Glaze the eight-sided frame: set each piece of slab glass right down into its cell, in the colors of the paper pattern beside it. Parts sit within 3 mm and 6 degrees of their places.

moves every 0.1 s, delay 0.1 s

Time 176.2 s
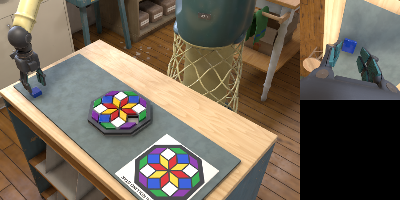C542 R373730536501600500571499570055e412598623

hold
hold
hold
hold
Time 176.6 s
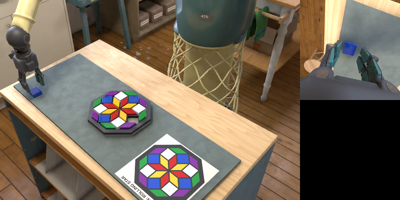C542 R372730536500600500572499569055e412599622

hold
R502499500
hold
hold
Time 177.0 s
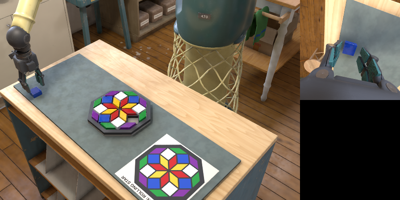C542 R373730536500600500572499569055e412599622

hold
R501506500
R500513500500499500500
R500514500
R500511500
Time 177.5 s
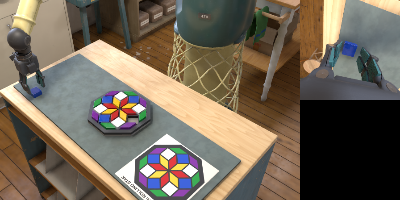C542 R373733536500600500572499570055e412601621

R501505500
R501501500
hold
R501500500499500501479
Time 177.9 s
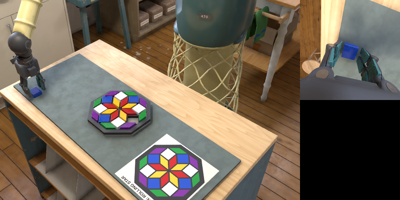C542 R373736536501600500572499570055e411602620

hold
R501499500500500500500
hold
R501495500
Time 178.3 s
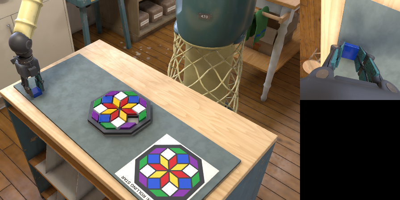C542 R373737536500600500572500570040e411602620

R500489500
R505481498500501500500e503492506
R512476495500503500500
R521477492501505500500
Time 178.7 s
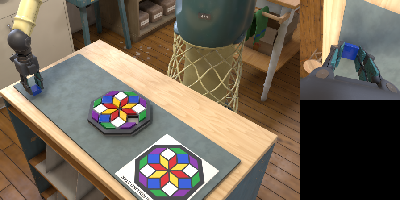C542 R372734536500600500572500570040e412600622

R529481488501507500500
R537489484500509500500
R543495481500509500500
R547498481500509500500
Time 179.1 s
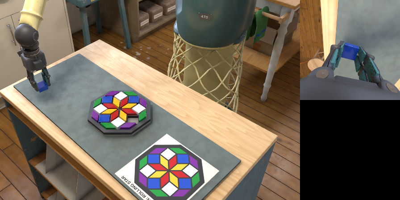C542 R385725531500600500579500561040e419591618

R548499480500509500500e521487476
R547499480500509499500e521489477
R546499481500509499500e524489475
R547499480500508500500e526489475
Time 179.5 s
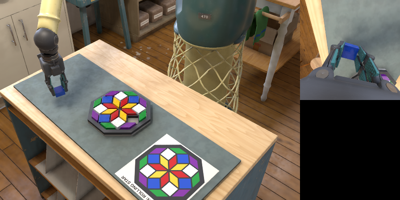C542 R406725522500600500587500550040e429585606

R547498480500508500500e528489474
R547499481500509500500e529490474
R547499481500509500500e529492475
R547499480500509499500e530493476
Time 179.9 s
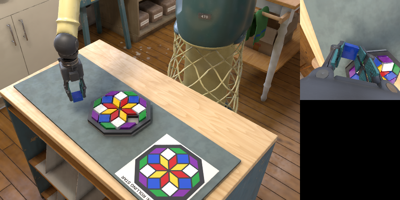C542 R426724513499600500593500538040e442580594

R546499480500509499500
R546499480500508500500
R547499480500508500500
R547499481500509500500
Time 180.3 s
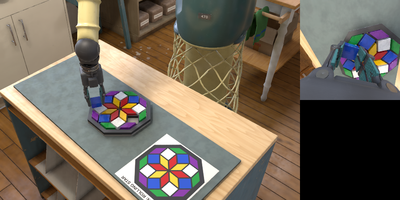C542 R447725504500600501597500525040e457577583

R546499481499509500500
R546500481499509499500
R547501480500509499500
R541502482500508500500
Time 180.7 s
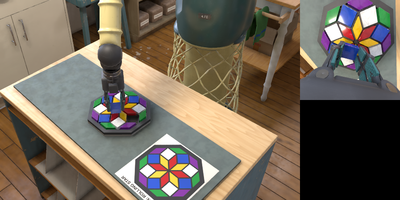C542 R468725496500600500599500511040e473576574

R531502486500507500500
R520501492
R508500498500502500500
hold
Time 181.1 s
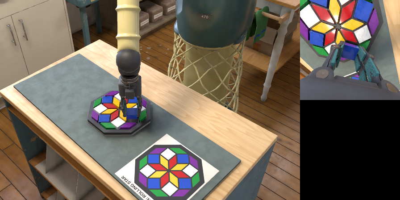C542 R482726490500600500600500501040e485577567

hold
hold
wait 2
R499500500
hold
